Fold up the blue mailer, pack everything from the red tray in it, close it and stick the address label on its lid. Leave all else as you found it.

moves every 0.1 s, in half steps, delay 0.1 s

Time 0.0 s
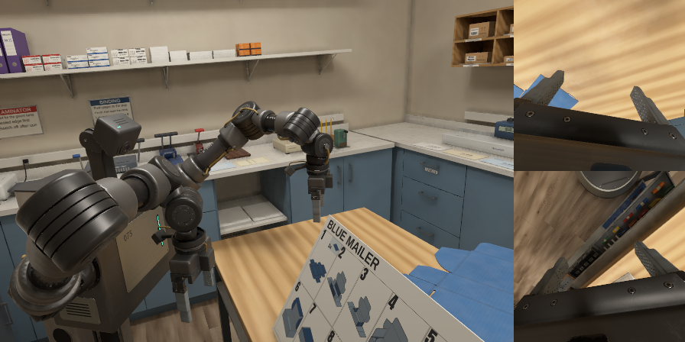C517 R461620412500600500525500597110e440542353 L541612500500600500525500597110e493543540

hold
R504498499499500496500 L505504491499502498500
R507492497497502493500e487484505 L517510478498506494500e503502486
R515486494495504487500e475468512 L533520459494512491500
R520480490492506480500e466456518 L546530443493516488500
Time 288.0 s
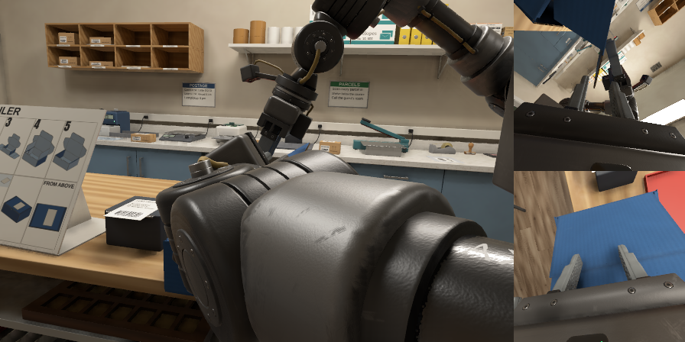C512 R500531392460591509522500598060e557440433 L508524362522502598445418514034e538514245

L502500501
hold
hold
hold
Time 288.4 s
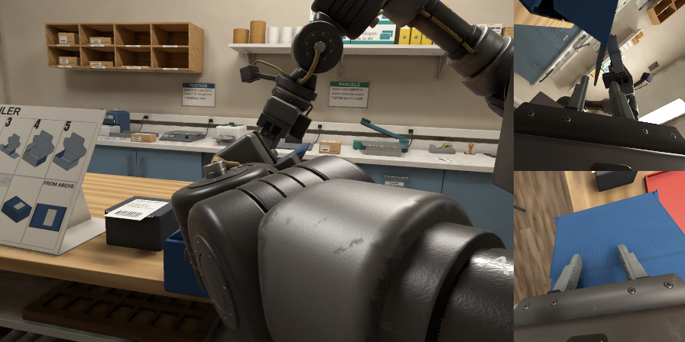C512 R500532392460591509522500598060e557440433 L509523363522500598443419513034e539514244

hold
L502500501
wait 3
L507500518502500501494
L512500534502500504488
L517500545
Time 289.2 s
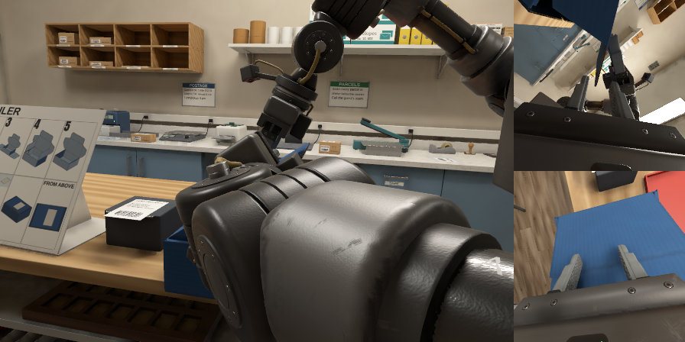C512 R500531392460591509522500598060e557440433 L510523365522500597444418513027e538515245

L516500542501500506500
L513500529
hold
hold
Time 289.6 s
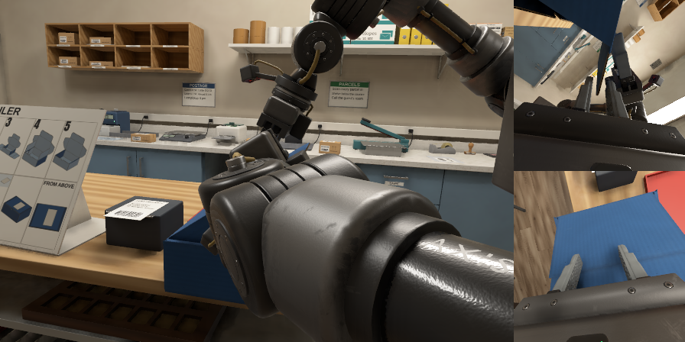C512 R500532392460591509522500598060e557440433 L513523372522500597446417512022e536517249

hold
hold
L500500500500500500478
hold
hold
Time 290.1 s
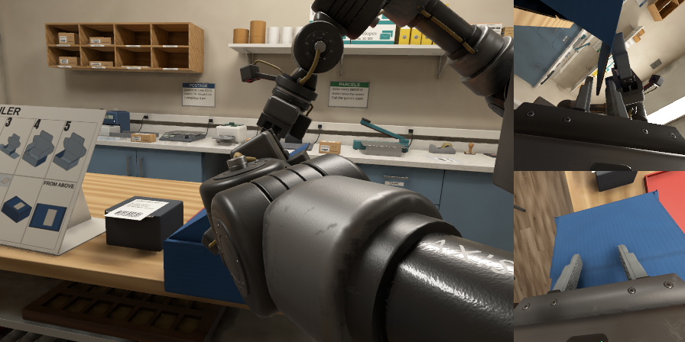C512 R500532392460591509522500598060e557440433 L513523372522500597446417512022e536517249

hold
hold
hold
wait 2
L502502501502498507500
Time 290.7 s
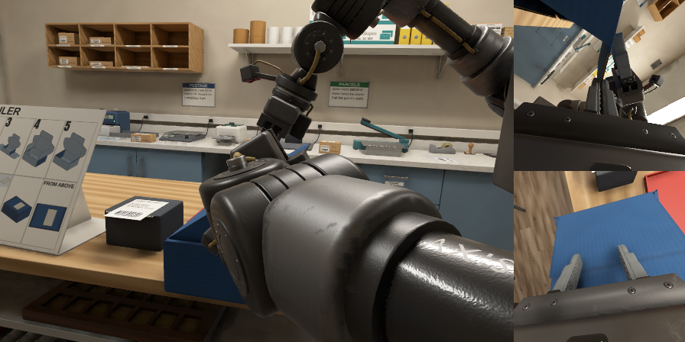C512 R500532392460591509522500598060e557440433 L513523372522500597446417512002e536517249

L503504500504498515500
L504508501505500524500
L506510499506500532500
L506514499508500536500
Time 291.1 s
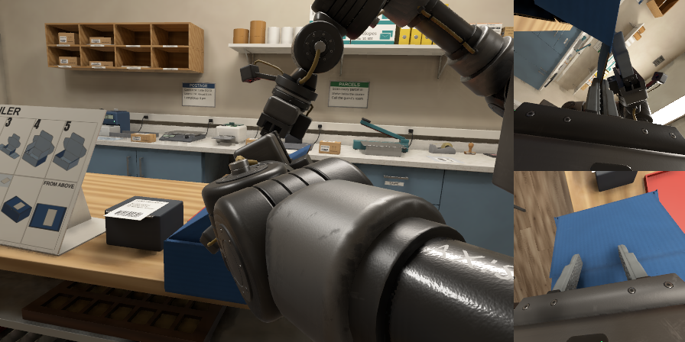C512 R500532392460591509522500598060e557440433 L513524372522500598453412511002e536517249

L506514499509500539500
L503514500509500539500
L503514500510500537500
L502514501510498537500
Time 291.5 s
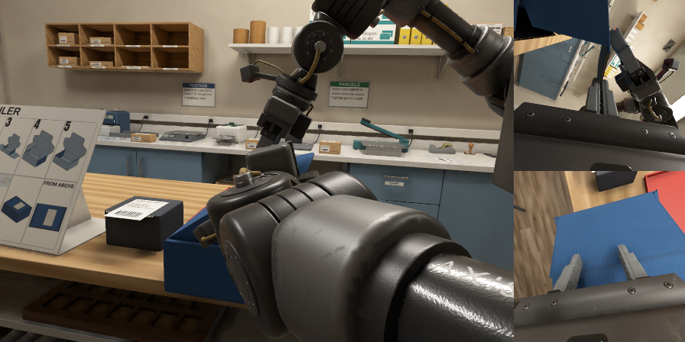C512 R500531392460591509522500598060e557440433 L514527371522500597475403506002e536517249

L502514501509498539500
L502514501509498539500
L499514502509500539500e498496503
L499514502509500539500
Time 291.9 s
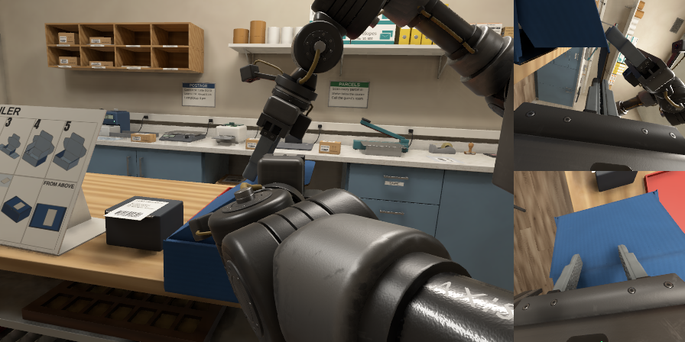C512 R500531392460591509522500598060e557440433 L515530371522500597498400501002e536518249

L499514502510500537500
L498514503512498538500
L496514502510498540500
L493514502509498539500
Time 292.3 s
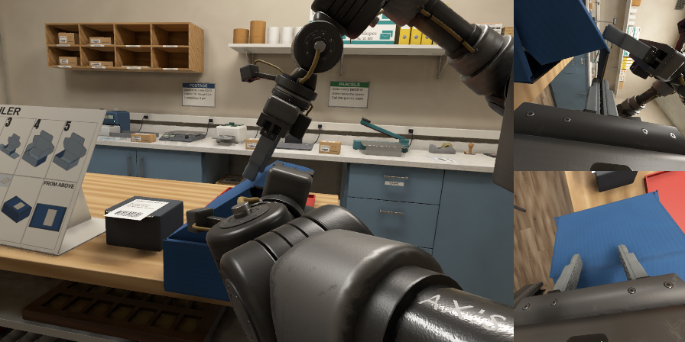C512 R500531392460591509522500598060e556439433 L514534371522500597522403495002e536518249

L493514502510500537500
L493514502510500537500
L493514502510500537500
L492512501509498539500
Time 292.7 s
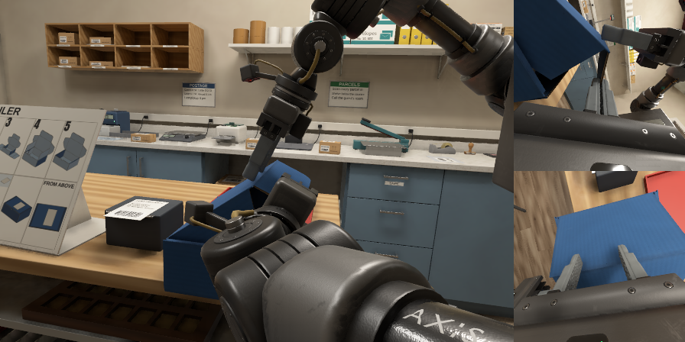C512 R500531392460591509522500598060e557439433 L513537372522501597545411490002e535519251

L490510503510500540500
L488510503512500538500
L488508503510500537500
L489506505508498530500
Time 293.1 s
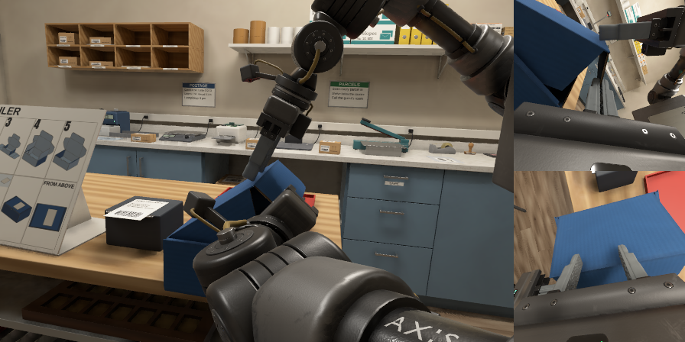C512 R500531392460591509522500598060e557439433 L511540372522501597565426485002e535519252

L492502504508498523500
L496500502505500514500
hold
hold
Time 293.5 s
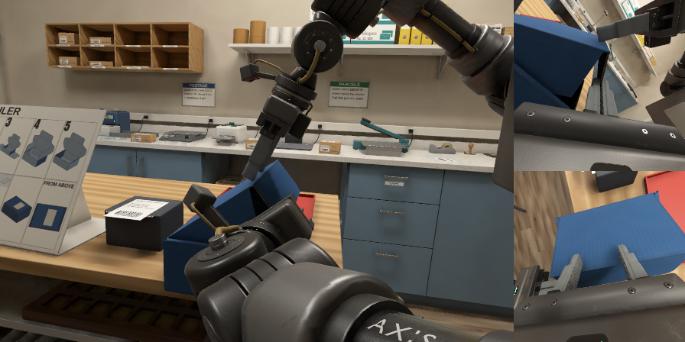C512 R500531392460591509522500598060e557439433 L510541372522501598576437483002e534519253

R503504500 L499498502504498505500
R504504501 L497500500505498511500
R506506499 L496502502505500516500e496496505
R508508499 L495504504507500520500
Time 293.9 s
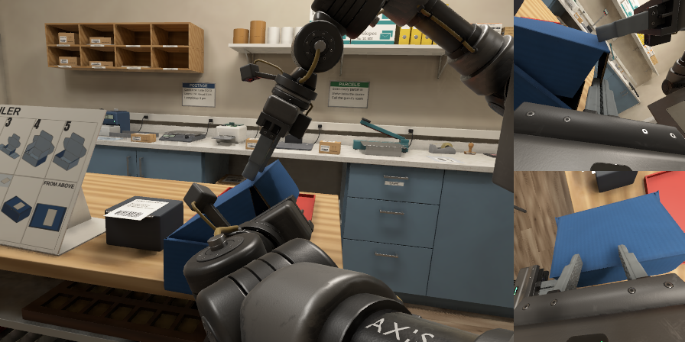C512 R500531392460591509522500598060e557439433 L510541372522501598578440483002e534519253

R507510498 L495506504508500523500
R507512498 L495508504508498523500
R507512498 L495508504508498523500
R508512499 L495508504508498523500
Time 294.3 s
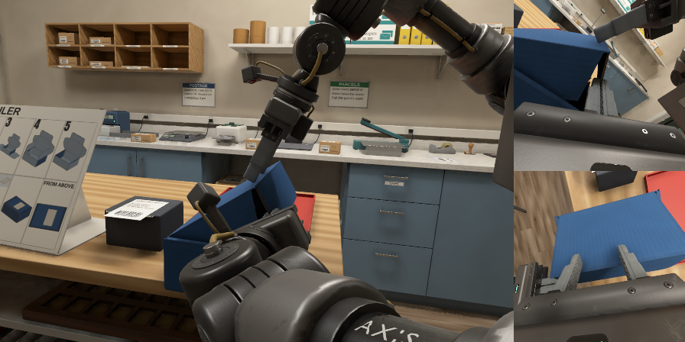C512 R501532392460591509522500598060e556440433 L509543373522501597585452481002e533519255

R508510499 L496510502507500525500
R508510499 L497510500508500523500
R507510500 L497510500506500519500
L499508502505500514500
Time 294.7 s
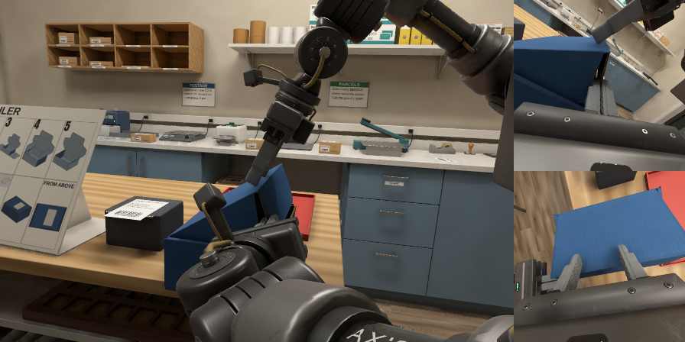C512 R502533392460591509522500598060e556440433 L508545373522501598592466479002e532519256

L500504500504500508500
hold
R502502501
hold
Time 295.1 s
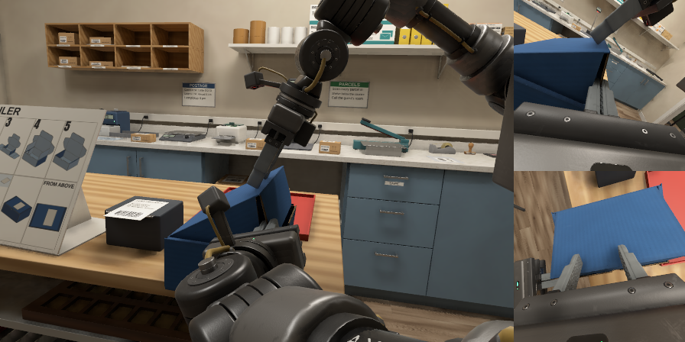C512 R502534392460591509522500598060e556441433 L508547373522501598594472479002e532520256

hold
hold
L500498500
hold
L500496500
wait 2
R503502500 L501498498502500504500
R506506499 L501502498502500507500
R507508498 L501506498504500508500
R507510498 L501508498503500510500
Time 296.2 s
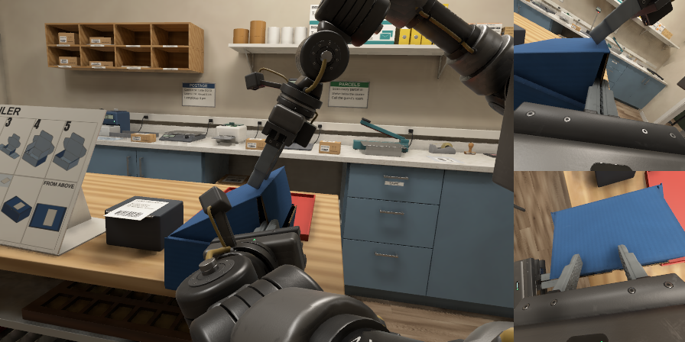C512 R502535392460591509522500598060e556441433 L508547373522501597594474479002e532520256

R507512498 L500508500503498510500
R508512499 L502508501503498510500
R508512499 L502508501504500508500
R506510499 L502504501
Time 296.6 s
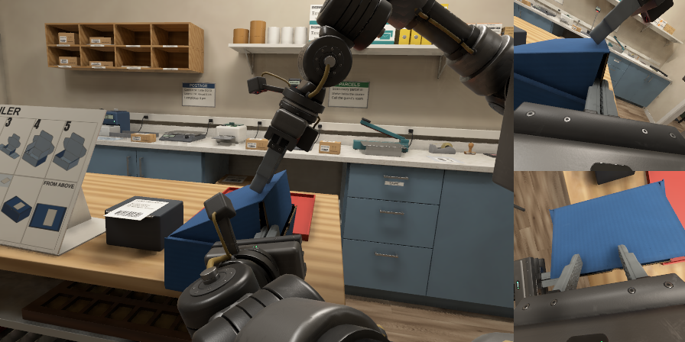C512 R503536392460591509522500598060e555441433 L508549373522501598596479479002e532520256

L502502501502500504500
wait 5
L500496503
hold
hold
R503506502 L504494501501500496514
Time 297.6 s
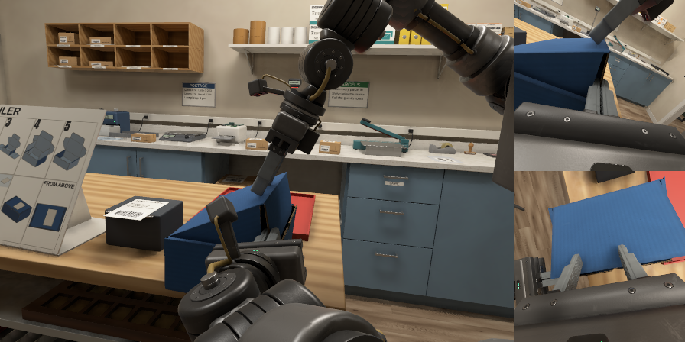C512 R504537391460591509522500598060e555442433 L508550373522501598596481479002e532521257

L507492500500500490508
R504506501 L507492500500500490500
R503504500
hold
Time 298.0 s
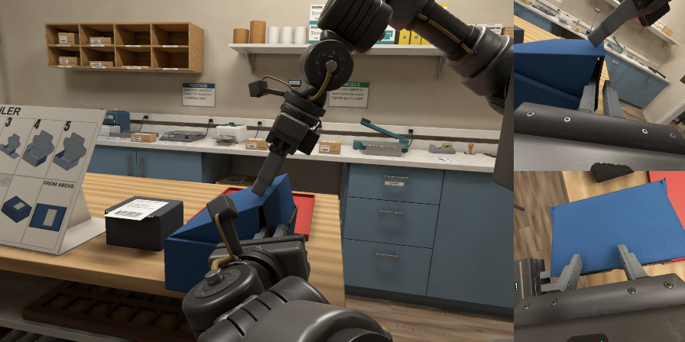C512 R504537392460591509522500598060e555442433 L509549373522500598595476479009e533521256

hold
hold
hold
hold
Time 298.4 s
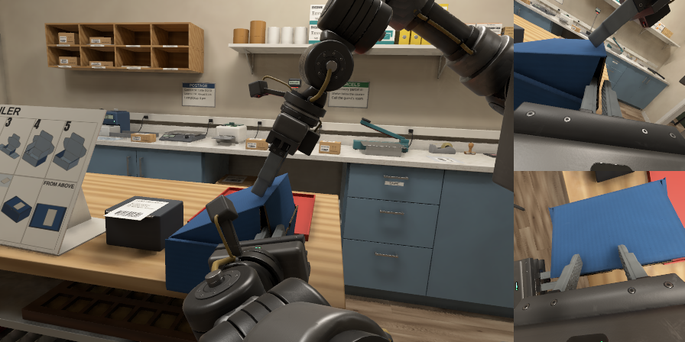C512 R504538392460591509522500598060e555442433 L509549373522500598595476479010e533521256

hold
hold
L500502497
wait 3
L498500493
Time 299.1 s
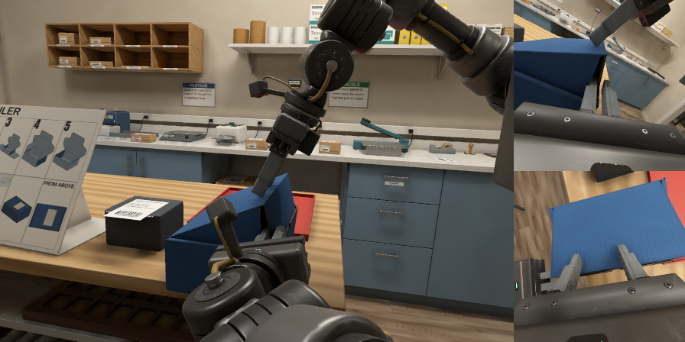C512 R504538392460591509522500598060e555442433 L509549373522500598595476479010e533521256

R503506500 L496500485
R503508500 L495500474
R504510498 L493500465
R504508498 L493500462
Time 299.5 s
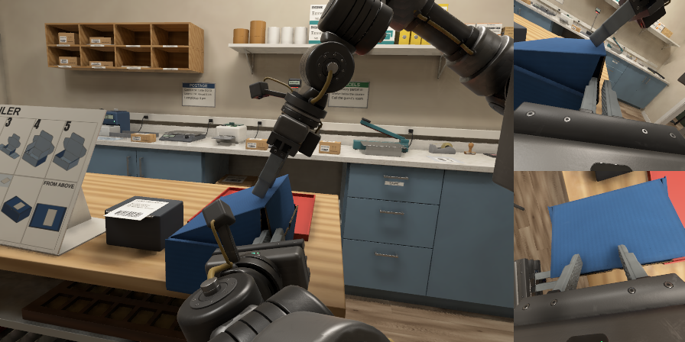C512 R504538392460591509522500598060e554442433 L508549369522500598595476479010e534521254

R506508499 L493500462
L495500469
R502506501 L495500479
R502504501 L498500489
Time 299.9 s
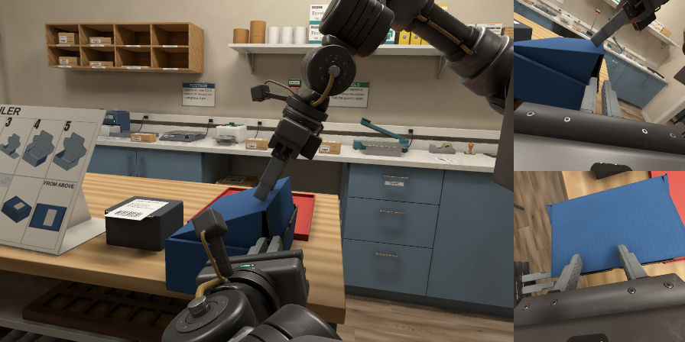C512 R505539391460591509522500598060e554443432 L507549362522500598595476479010e536519250

hold
hold
hold
R503506500
R503512500500500497500
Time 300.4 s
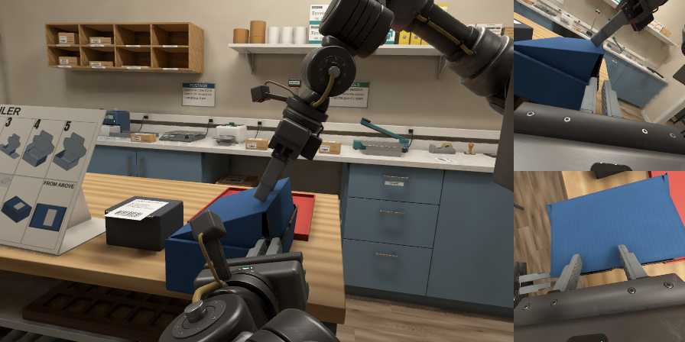C512 R505539391460591509522500598060e554443433 L507549361522500598595476479010e537519249

R506520499
R506522499499500494500
R506526499499500494500
R506526499499500492500
